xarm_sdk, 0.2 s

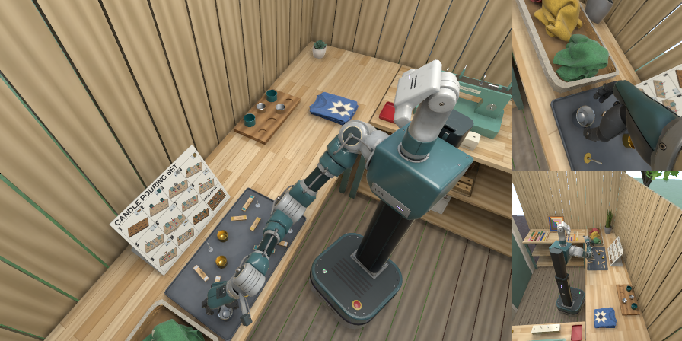R 674 -125 83, 0 1 -100, 84 -54 -1, 65, tips 15 7 125, 24 87 126, 6 87 126, -10 40 66, -21 39 59. Base. Camera 707 204 1187, -34 -51 -79, -78 62 -6
arm.set_servo_cartesian([674.3, -125.1, 83.3, -179.6, -0.6, 57.4])
arm.set_gripper_position(575)
arm.move_thumb(15.0, 7.1, 124.5)
arm.move_index(24.1, 87.1, 125.7)
arm.move_middle(6.4, 87.1, 125.7)
arm.move_ring(-10.0, 40.4, 65.7)
arm.move_little(-21.1, 39.4, 59.4)
base.move(0.0, 0.0, 0.0)

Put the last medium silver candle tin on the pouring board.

arm.set_servo_cartesian([674.5, -124.2, 54.0, -179.7, -0.6, 57.5])
arm.set_gripper_position(578)
arm.move_thumb(15.1, 7.0, 124.5)
arm.move_index(24.1, 87.3, 125.7)
arm.move_middle(6.4, 87.3, 125.7)
arm.move_ring(-10.1, 40.3, 65.7)
arm.move_little(-20.8, 39.5, 59.5)
